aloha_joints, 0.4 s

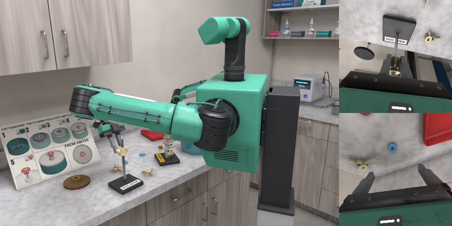R joints 88 77 -109 73 64 -47 59, 607 -774 86, 39 -42 -82, 73 68 0, 110. L joints 100 11 -111 80 122 -94 -140, 545 25 170, -42 18 -89, -39 -92 0, 22. Torso joints 756. Base. Camera -117 1036 679, 36 -89 -28, -93 -37 -3
[1.750, 0.185, -1.942, 1.392, 2.129, -1.636, -2.442, 0.20, 1.538, 1.347, -1.904, 1.278, 1.123, -0.819, 1.031, 1.00, 0.756, 0.000, 0.000, 0.000]

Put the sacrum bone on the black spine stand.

[1.733, 0.181, -1.945, 1.381, 2.115, -1.628, -2.447, 0.13, 1.537, 1.345, -1.904, 1.275, 1.124, -0.818, 1.030, 1.00, 0.756, 0.000, 0.000, 0.000]
